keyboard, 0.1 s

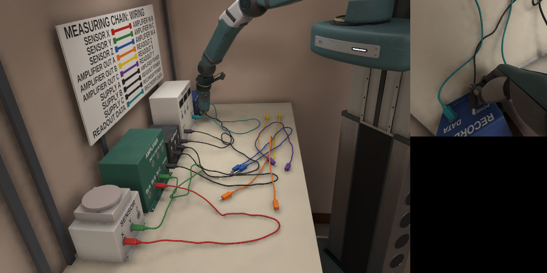R -64 521 1370, -25 58 77, -5 79 -61, 0, tips 34 57 116, 21 53 125, 5 39 117. Base. Camera 567, -4 44 90, 100 9 0

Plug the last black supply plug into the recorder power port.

> d6 r6 s1 e1
